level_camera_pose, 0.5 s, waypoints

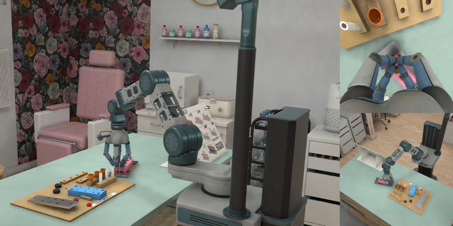R -224 618 1873, 0 100 0, 2 0 100, 15, tips 0 -17 157, 17 0 157, 0 17 157, -17 0 157. Base. Camera 1522, 1 20 98, 100 -3 0
R444654718500600500502500600015t500500500i500500500m500500500r500500500 B500500500

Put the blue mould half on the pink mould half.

R445640718500600500502500600017t500499501i501500500m500501500r498500500
